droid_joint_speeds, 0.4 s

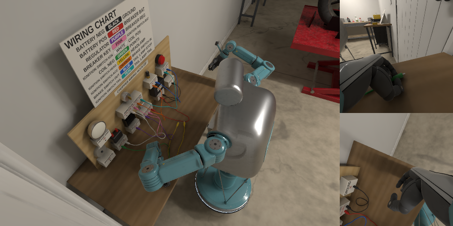R joints 146 116 -116 113 -81 86 -71, 393 -458 967, 44 80 -41, 9 -49 -87, 10, tips 17 29 107, 18 65 108, 7 43 74. L joints 99 55 -125 111 -87 104 73, 306 413 796, -2 61 -79, 100 3 0, 2, tips 18 -34 105, 19 -58 106, 6 -44 71. Torso joints 229. Base. Camera 15 678 1927, 35 -52 -78, -87 -49 -6

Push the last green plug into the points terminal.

[0.00, 0.00, 0.00, 0.00, 0.00, 0.00, 0.00, 0.89, 0.000, 0.000, 0.000, 0.000, 0.000, 0.000, 0.000, 0.000, 0.000, 0.02, 0.01, 0.01, 0.01, 0.01, 0.02, 0.00, 1.00, 0.000, -0.003, 0.000, 0.000, 0.004, 0.001, 0.000, 0.000, -0.007, 0.000, 0.000, 0.000, 0.000]
